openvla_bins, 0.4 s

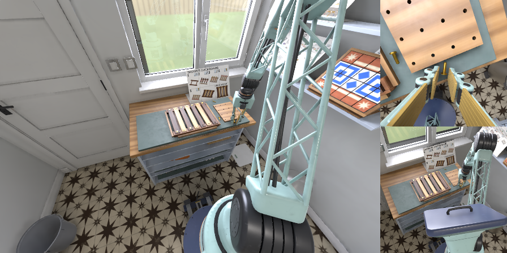R 355 -41 998, 0 68 73, 98 16 -14, 24. Camera 749, 0 -68 -74

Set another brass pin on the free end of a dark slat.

128 128 128 128 128 128 0
